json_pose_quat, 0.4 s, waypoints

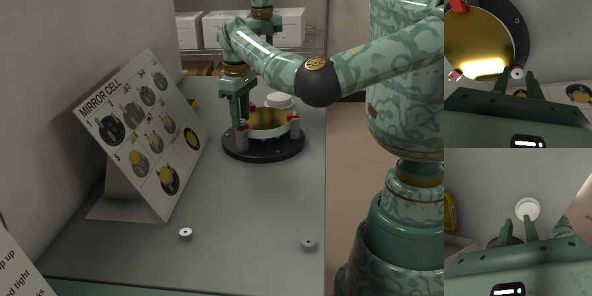R 383 -336 158, 0 1 -100, -96 -27 0, 24. L 492 11 110, 0 0 -100, 57 82 0, 34. Base. Camera 554 1042 587, -1 -88 -48, -100 5 -8
{"right": {"position": [0.383, -0.336, 0.158], "rotation": [0.002, -0.797, 0.604, 0.003], "gripper": 0.024}, "left": {"position": [0.492, 0.011, 0.110], "rotation": [0.000, 0.301, 0.954, 0.001], "gripper": 0.034}, "base": [0.000, 0.000, 0.000]}

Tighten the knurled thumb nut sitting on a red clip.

{"left": {"position": [0.492, 0.010, 0.111], "rotation": [0.000, -0.142, 0.990, 0.001]}}
